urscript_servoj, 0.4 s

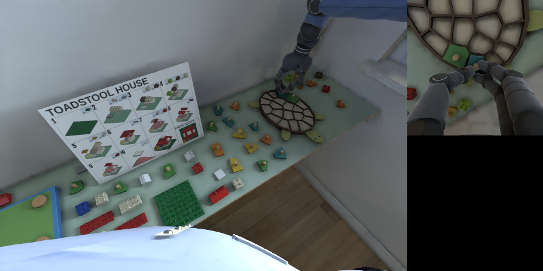R joints 105 31 -115 87 -73 13 61, 863 -210 51, 0 0 -100, 8 100 0, 0, tips 0 -12 177, 15 14 179, -15 6 176. Torso joints 608. Base. Camera 128 11 613, 56 13 -82, 22 -97 0
servoj([1.8294, 0.5369, -2.0152, 1.5265, -1.2742, 0.2254, 1.0593])
rq_move(255)
set_thumb([0.000, -0.012, 0.177])
set_index([0.015, 0.014, 0.179])
set_middle([-0.015, 0.006, 0.176])
set_torso([0.608])
set_base([0.000, 0.000, 0.0000])

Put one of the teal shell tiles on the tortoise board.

servoj([1.8248, 0.5361, -2.0158, 1.5241, -1.2715, 0.2225, 1.0581])
set_thumb([0.000, -0.005, 0.175])
set_index([0.015, 0.003, 0.174])
set_base([0.000, 0.000, 0.0001])
